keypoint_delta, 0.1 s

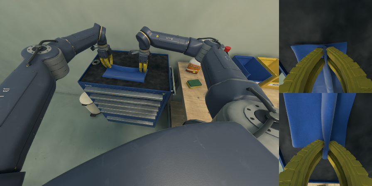R 30 479 561, -1 100 -1, 21 1 98, 6. L -243 479 615, 0 100 -1, 21 1 98, 2. Camera 1475, 0 81 59, 100 0 0

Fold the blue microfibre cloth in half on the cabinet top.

R501509502499500498501500506 L501510503499500498501500506
